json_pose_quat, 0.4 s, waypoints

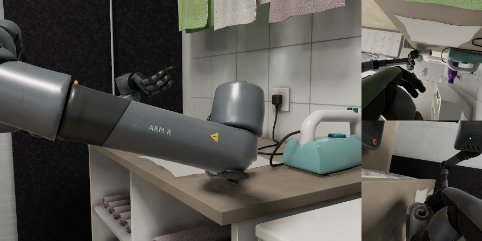R 464 -409 917, 75 40 -53, -47 88 -1, 33, tips 17 23 123, 26 73 124, 6 71 124, -14 68 121. L 584 72 1101, 57 -68 46, 48 73 49, 60, tips 17 -8 124, 27 -85 125, 6 -86 125, -16 -85 121. Camera 63 -979 1072, 47 88 -10, 88 -47 -1
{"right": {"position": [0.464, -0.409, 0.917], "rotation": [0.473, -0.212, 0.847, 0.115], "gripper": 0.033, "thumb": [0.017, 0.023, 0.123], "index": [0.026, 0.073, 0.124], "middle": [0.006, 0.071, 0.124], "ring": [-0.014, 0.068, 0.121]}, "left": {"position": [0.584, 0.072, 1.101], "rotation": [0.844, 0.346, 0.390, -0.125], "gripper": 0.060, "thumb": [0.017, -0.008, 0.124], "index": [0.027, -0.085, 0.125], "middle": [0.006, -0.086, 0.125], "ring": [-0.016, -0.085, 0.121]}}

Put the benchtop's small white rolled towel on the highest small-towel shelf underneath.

{"right": {"position": [0.405, -0.341, 0.920], "rotation": [0.463, -0.308, 0.814, 0.171], "gripper": 0.017, "thumb": [0.018, 0.035, 0.120], "index": [0.025, 0.065, 0.123], "middle": [0.006, 0.067, 0.123], "ring": [-0.015, 0.068, 0.121]}, "left": {"gripper": 0.061}}
